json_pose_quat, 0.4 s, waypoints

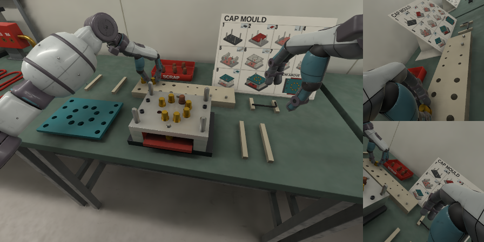R 605 -219 193, 12 2 -99, 98 15 12, 70, tips 22 13 153, 33 103 155, 9 103 154. L 883 168 53, 7 -10 -99, -55 83 -12, 12, tips 21 -40 153, 34 -72 155, 9 -73 154. Base. Camera 259 5 412, 71 4 -70, 6 -100 0
{"right": {"position": [0.605, -0.219, 0.193], "rotation": [0.038, 0.650, 0.758, 0.045], "gripper": 0.070, "thumb": [0.022, 0.013, 0.153], "index": [0.033, 0.103, 0.155], "middle": [0.009, 0.103, 0.154]}, "left": {"position": [0.883, 0.168, 0.053], "rotation": [0.018, -0.288, 0.956, -0.057], "gripper": 0.012, "thumb": [0.021, -0.040, 0.153], "index": [0.034, -0.072, 0.155], "middle": [0.009, -0.073, 0.154]}, "base": [0.000, 0.000, 0.000]}

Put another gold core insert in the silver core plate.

{"right": {"position": [0.605, -0.218, 0.193], "index": [0.033, 0.104, 0.155], "middle": [0.009, 0.104, 0.154]}, "left": {"position": [0.883, 0.168, 0.063], "gripper": 0.000, "thumb": [0.022, -0.051, 0.151], "index": [0.033, -0.067, 0.153], "middle": [0.009, -0.069, 0.152]}}
